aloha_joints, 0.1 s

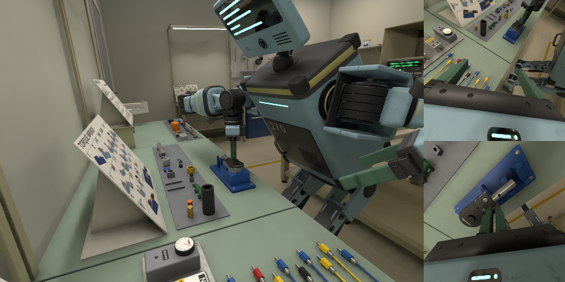R joints 117 19 -84 132 -90 98 139, 313 -42 83, 0 -1 -100, -46 -89 1, 7. L joints 135 127 -89 128 140 -78 -64, 274 405 195, 34 -75 -58, -91 -41 0, 110. Torso joints 331. Base. Camera 631 651 368, -31 -91 -28, -94 34 -6
[2.350, 2.214, -1.546, 2.232, 2.446, -1.363, -1.120, 1.00, 2.045, 0.334, -1.457, 2.297, -1.573, 1.703, 2.433, 0.06, 0.331, 0.000, 0.000, 0.000]

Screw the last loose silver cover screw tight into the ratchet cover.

[2.350, 2.214, -1.547, 2.232, 2.446, -1.363, -1.120, 1.00, 2.045, 0.335, -1.457, 2.298, -1.573, 1.702, 2.433, 0.19, 0.331, 0.000, 0.000, 0.000]
